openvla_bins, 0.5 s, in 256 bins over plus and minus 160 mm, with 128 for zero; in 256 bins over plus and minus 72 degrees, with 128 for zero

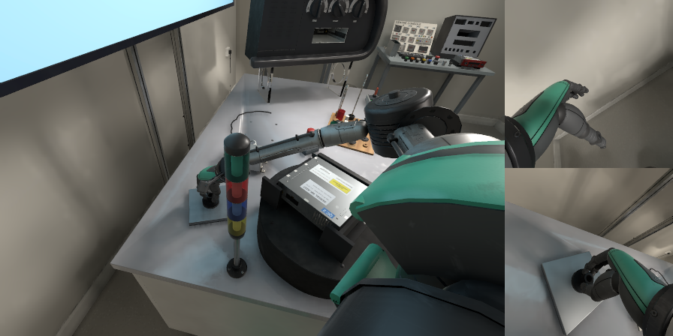R -132 90 710, -5 75 66, -77 -45 45, 15, tips 15 32 124, 25 62 126, 6 63 126, -10 40 63, -21 40 57. L -509 302 313, -5 76 65, 97 18 -14, 96, tips 15 12 123, 21 -106 124, 4 -106 125, -13 -107 122, -28 -104 102. Base. Head -42 38. Camera 1348, 6 -75 -66

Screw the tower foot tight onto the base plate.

126 128 128 124 183 176 2 128 128 128 128 128 128 128 128 128 128 129 124 128 128 126 128 128 128 128 128 128 255 128 128 128 128 128 128 128 128 128 128 128 128 128 128 128 128 128 128 128 128
